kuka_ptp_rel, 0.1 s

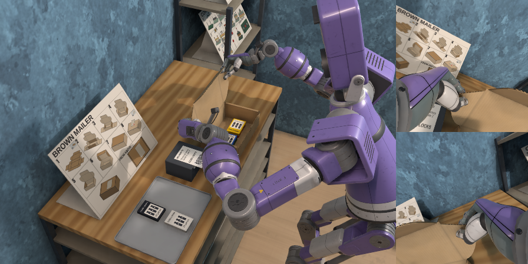R joints 46 42 1 99 71 -61 47, 584 -263 1005, 23 82 -52, 95 -32 -8, 0, tips 16 38 123, 21 50 124, 4 50 125, -12 50 121. L joints 85 50 -68 112 36 -41 114, 585 52 1004, 23 -82 -52, -95 -31 8, 0, tips 17 -39 123, 21 -50 124, 5 -49 125, -12 -49 121. Torso joints 429. Base. Camera 66 1130 2067, 30 -66 -68, -91 -41 0

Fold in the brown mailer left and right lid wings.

R: PTP_REL {A1 -0.25, A2 0.10, A3 0.04, A4 0.48, A5 -0.49, A6 -0.06, A7 0.77}
L: PTP_REL {A1 -0.24, A2 -0.17, A3 0.27, A4 0.47, A5 -0.70, A6 -1.14, A7 0.87}
